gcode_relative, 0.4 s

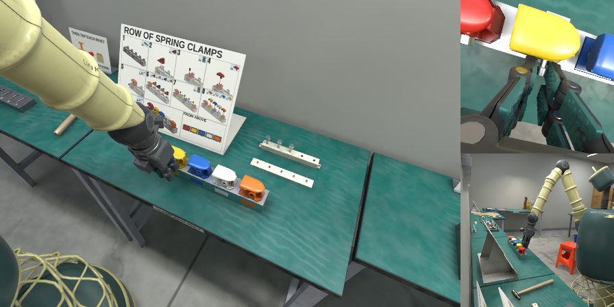R 578 -172 65, 25 7 -97, 29 -96 0, 12. Base. Camera 377 -571 637, 48 42 -77, 67 -74 1

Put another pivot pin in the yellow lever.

G91 G1 X0.0 Y0.0 Z0.0 A0.1 B-0.1 C0.1 S27.6
